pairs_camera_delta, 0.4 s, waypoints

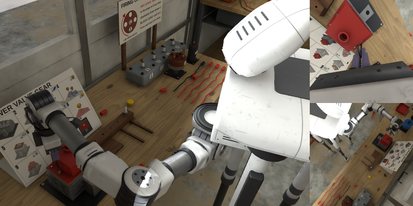R -327 172 924, -6 77 64, 46 59 -66, 4. Base. Camera 957, 5 -76 -64

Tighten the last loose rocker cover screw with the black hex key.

position x=+0 y=-1 z=-1 rotation rx=+3.3 ry=-41.2 rz=-34.8 grip=-4 | base forward=+0 left=+0 turn_left=+0.0
